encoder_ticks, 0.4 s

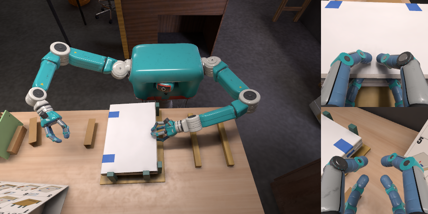R joints 60 117 -58 96 -20 44 -103, 487 -497 209, 71 50 -50, 11 -78 -62, 32, tips 0 -22 123, 22 0 123, 0 23 123, -22 0 123. L joints 96 44 -84 104 -44 19 -86, 428 -92 108, -3 -91 -42, -69 -28 67, 29, tips 0 14 121, 14 0 122, 0 -29 123, -32 0 123. Torso joints 331. Base. Camera 854 -97 955, -57 5 -82, 6 100 2
2731,3379,1387,3145,1821,2548,878,32,0,-22,123,22,0,123,0,23,123,-22,0,123,3140,2547,1090,3236,1543,2259,1068,29,0,14,121,14,0,122,0,-29,123,-32,0,123,331,0,0,2048

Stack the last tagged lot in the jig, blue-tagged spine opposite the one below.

2731,3378,1388,3145,1820,2548,879,31,0,-22,123,23,0,123,0,23,123,-23,0,123,3137,2550,1092,3237,1543,2262,1066,48,0,23,123,24,0,123,0,-39,122,-37,0,123,331,0,0,2048
